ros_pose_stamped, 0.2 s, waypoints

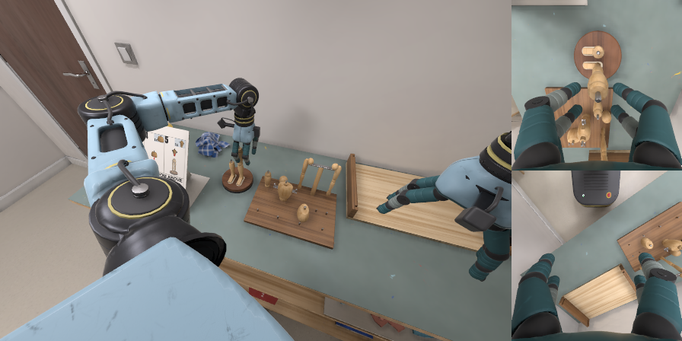R 411 7 325, 0 0 -100, 0 100 0, 112, tips 19 -66 131, 19 66 131, -19 66 131, -19 -66 131. L 394 489 158, 0 0 -100, 85 53 0, 43, tips 19 30 131, 19 -30 131, -19 -30 131, -19 29 131. Base. Head 52 46. Camera 103 66 607, 43 55 -72, 78 -62 0
right_pose: {position: {x: 0.4114, y: 0.0067, z: 0.3250}, orientation: {x: 0.000, y: -1.000, z: 0.001, w: 0.000}}
right_gripper: {position: 0.1117}
right_thumb: {thumb_x: 0.0186, thumb_y: -0.0658, thumb_z: 0.1312}
right_index: {index_x: 0.0186, index_y: 0.0657, index_z: 0.1312}
right_middle: {middle_x: -0.0186, middle_y: 0.0657, middle_z: 0.1312}
right_ring: {ring_x: -0.0186, ring_y: -0.0657, ring_z: 0.1312}
left_pose: {position: {x: 0.3944, y: 0.4887, z: 0.1575}, orientation: {x: -0.482, y: -0.876, z: 0.001, w: 0.002}}
left_gripper: {position: 0.0431}
left_thumb: {thumb_x: 0.0186, thumb_y: 0.0297, thumb_z: 0.1309}
left_index: {index_x: 0.0186, index_y: -0.0296, index_z: 0.1310}
left_middle: {middle_x: -0.0186, middle_y: -0.0295, middle_z: 0.1310}
left_ring: {ring_x: -0.0186, ring_y: 0.0295, ring_z: 0.1312}
base: {forward: 0.0000, left: 0.0000, turn_left: 0.000}
head: {pan: 0.900, tilt: 0.798}

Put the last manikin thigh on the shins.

right_pose: {position: {x: 0.4112, y: 0.0068, z: 0.3250}, orientation: {x: 0.000, y: -1.000, z: 0.001, w: 0.000}}
left_pose: {position: {x: 0.4145, y: 0.4636, z: 0.1645}, orientation: {x: -0.574, y: -0.819, z: 0.002, w: 0.002}}
left_gripper: {position: 0.0441}
left_thumb: {thumb_x: 0.0186, thumb_y: 0.0297, thumb_z: 0.1310}
left_index: {index_x: 0.0186, index_y: -0.0299, index_z: 0.1310}
left_middle: {middle_x: -0.0186, middle_y: -0.0297, middle_z: 0.1310}
left_ring: {ring_x: -0.0186, ring_y: 0.0288, ring_z: 0.1313}
base: {forward: 0.0000, left: 0.0002, turn_left: 0.000}
head: {pan: 0.887, tilt: 0.799}
